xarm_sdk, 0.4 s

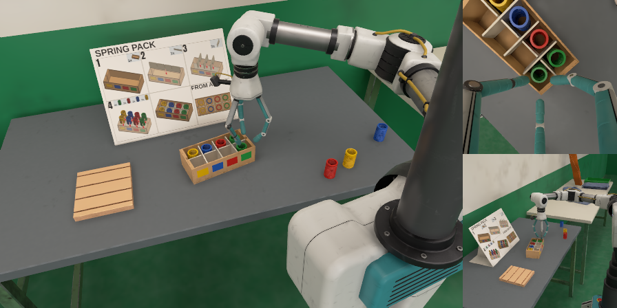R 578 -65 90, 0 0 -100, 33 -94 0, 40, tips 0 -26 199, 23 13 199, -23 14 199. Base. Camera -116 255 713, 69 -27 -67, -39 -92 -3
arm.set_servo_cartesian([578.1, -65.1, 90.0, -179.9, -0.3, 19.5])
arm.set_gripper_position(196)
arm.move_thumb(0.0, -26.4, 199.3)
arm.move_index(22.7, 13.0, 199.2)
arm.move_middle(-23.3, 13.8, 199.4)
base.move(0.0, 0.0, 0.0)

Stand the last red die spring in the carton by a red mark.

arm.set_servo_cartesian([515.0, -140.5, 98.7, -180.2, -0.1, 22.5])
arm.set_gripper_position(207)
arm.move_thumb(0.0, -27.8, 199.2)
arm.move_index(24.0, 13.8, 199.1)
arm.move_middle(-23.8, 14.2, 199.3)
base.move(0.0, -0.1, 0.0)
